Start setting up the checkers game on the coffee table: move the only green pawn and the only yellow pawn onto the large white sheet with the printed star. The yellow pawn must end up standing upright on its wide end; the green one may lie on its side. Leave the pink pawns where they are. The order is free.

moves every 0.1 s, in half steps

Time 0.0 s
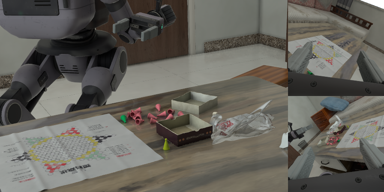C519 R368577615588507454454534418094e316604706 L484573611445507417417483553094e482591717

L500500500500500500466
L500506488
L500516472
L499528458506498498500
L499536450514494494500
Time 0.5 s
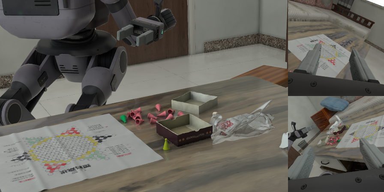C519 R368577615588507454454534418094e316604706 L484577604446510416416482552060e485593713

L497538450522490492500
L497536458528486490500
L499534466532484487500
L499534468532484485500
L500534470530486486500
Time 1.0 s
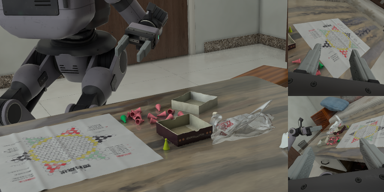C519 R368577615588507454454534418094e316604706 L483586594458535416409480537060e498591707

L502536470530486488500
L500538472532484487500
L500538476532484487500
L500538478532486487500
L500538476532486487500
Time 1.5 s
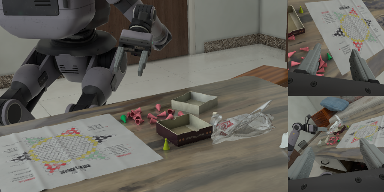C519 R368577615588507454454534418094e316604706 L483597586476565428403484518060e508593691

L498538476532484487500
L498538480532484487500
L498538482530486488500
L496540484530486488500
L494542488532486487500
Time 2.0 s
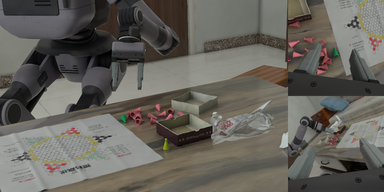C519 R368577615588507454454534418094e316604706 L482608580494585448400493500060e514593669

L490544492530486488500e507490430
L490542496522490490500e513482450
L492536502514494494500e512486476
L494524504e504494494
hold
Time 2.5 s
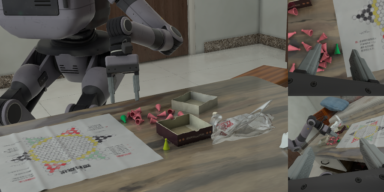C519 R368577615588507454454534418094e316604706 L480617580503592461400500492060e516590658

hold
L498502500500500500462
L496508500
L492514498500502500500
L492520498
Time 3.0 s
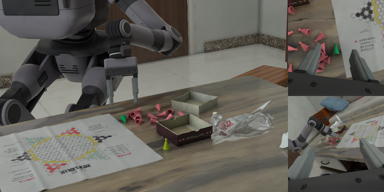C519 R368577615588507454454534418094e316604706 L479620580503592461400500493059e515591659

L492524498
L494528498
L496528498500502500500
L498526498
L500526498
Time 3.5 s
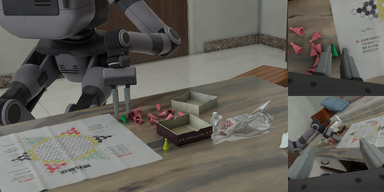C519 R368577615588507454454534418094e316604706 L478627579503592461400500494022e514592660

L500522500
L498516500
L498510500
hold
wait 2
L500498500500500500493
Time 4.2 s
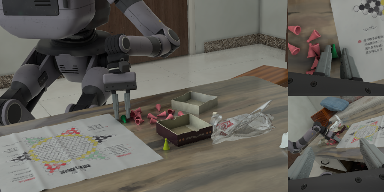C519 R368577615588507454454534418094e316604706 L478630579503592461400500494022e513593661

hold
hold
hold
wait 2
L500496500
L502486502
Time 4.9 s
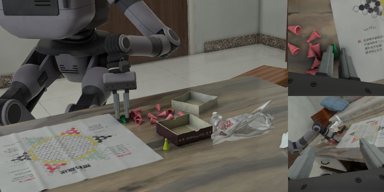C519 R368577615588507454454534418094e316604706 L478630579503592461400500494016e513593661

L500472502
L498458500
L496456496
L492464492
L492476492
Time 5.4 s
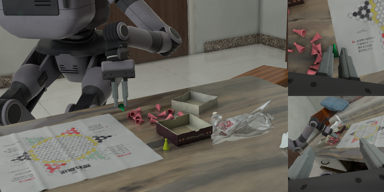C519 R368577615588507454454534418094e316604706 L477620579503592461400500494016e514591657

hold
hold
hold
L484494484500502500500e498496474
L463488467500504500500e495488446
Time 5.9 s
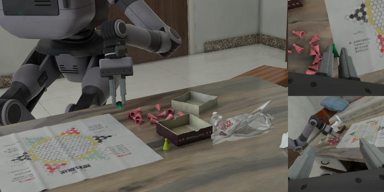C519 R368577615588507454454534418094e316604706 L476619578503592461400500494016e514591653

L441490451500508500500e487484424
L427496441500512502500e471488418
L425506435500514502500
L427516435500514500500
L435528443500512500500
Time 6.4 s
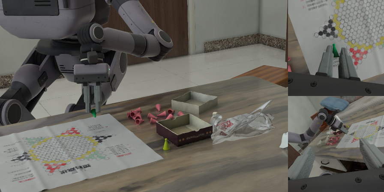C519 R368577615588507454454534418094e316604706 L457619561499592461400500505016e504589633

L447536453498510502500
L466542471
L480540486
L490534496
L496524500
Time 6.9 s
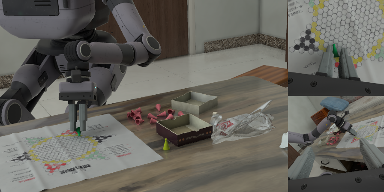C519 R368577615588507454454534418094e316604706 L448628554496592461400500509016e496592630

L500512502500500500500
hold
hold
L500500500
L500500500500500500519
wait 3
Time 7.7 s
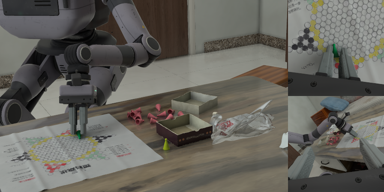C519 R368577615588507454454534418094e316604706 L448630554496592461400500509017e496592630

hold
hold
L500498500
L500484500
L504464498
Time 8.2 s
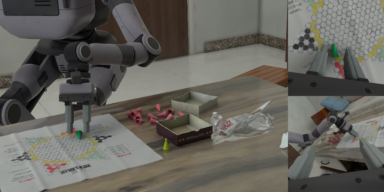C519 R368577615588507454454534418094e316604706 L448627554496592461400500509035e496592630

L520446488500498500500
L540438479500494500500
L566442471498484500500e536462481
L587456465498476500500e542460489
L599474456496472500500
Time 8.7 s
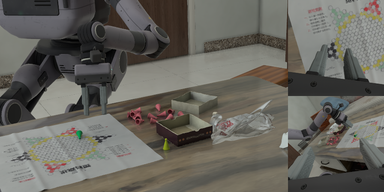C519 R368577615588507454454534418094e316604706 L465613547502591459400500495035e503584626

L599490452496472498500
L603498454498472498500
L605500458496472500500
L601506460496474500500
L593512460496474498500
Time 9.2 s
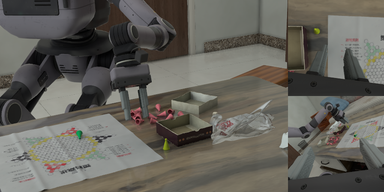C519 R368577615588507454454534418094e316603706 L493614535513590459405500470035e508578625

L579512465496480498500
L564514471498486498500
L550512477498490498500
L536508483e492500492
L520504492
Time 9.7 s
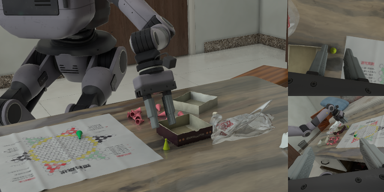C519 R368577615588507454454534418094e316603706 L507617528518589459408500460035e507576622

L504500498500500500500
hold
L500500500
L500502500500500500485
L502512498
L502524496
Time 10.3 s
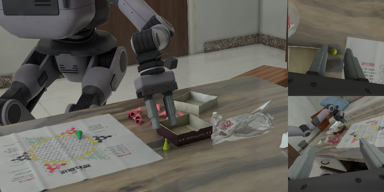C519 R368577615588507454454534418094e316603706 L507617528518589459408500460035e507576622

L500534496e500502500
L500536498e504498500
L502530498
L500522498
L498512498
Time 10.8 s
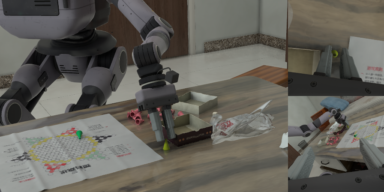C519 R368577615588507454454534418094e316604706 L508626527518589459408500460020e506577621

hold
L500500500
hold
L500500500500500500486
L500500500
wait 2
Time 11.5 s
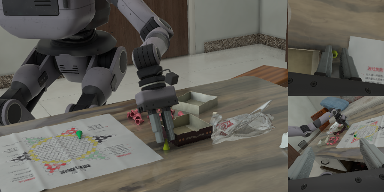C519 R368577615588507454454534418094e316604706 L508626527518589459408500460006e506577621

hold
hold
L500498500
L502488500
L504476498
L502462498
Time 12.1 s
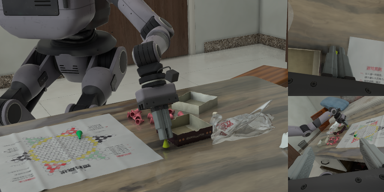C519 R368577615588507454454534418094e316604706 L508624527518589459408500460005e507576621

L500452500
L494454500
L488466500
L490484500
hold
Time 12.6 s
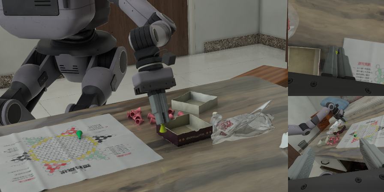C519 R368577615588507454454534418094e316604706 L506614527518589459408500460005e508573620

L500500500
hold
L496500500
L478498504500502500500
L454494511500506500500
L426492513500514500500
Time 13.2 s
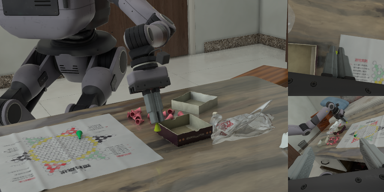C519 R368577615588507454454534418094e316604706 L503614528517589459408500461005e508574621

L406494514500522500500
L396500514500526500500
L394506518500528500500
L398510518500528500500
L404516520500526500500
